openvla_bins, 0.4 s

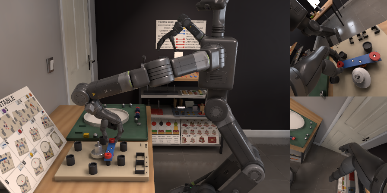R 148 -318 1690, -1 96 28, -97 -8 23, 96, tips 15 -12 123, 21 106 124, 4 106 125, -13 107 122, -28 104 102. L -135 173 1011, -1 96 29, -96 8 -27, 17, tips 14 -30 125, 23 -62 125, 6 -62 125, -10 -43 56, -22 -42 51. Base. Camera 524, 1 -96 -28

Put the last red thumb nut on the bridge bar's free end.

128 128 128 128 128 128 255 128 128 128 128 128 128 128 128 128 128 128 128 128 128 128 128 127 129 128 128 128 56 128 145 133 129 118 130 128 120 131 128 128 128 128 128 128 128 128 128
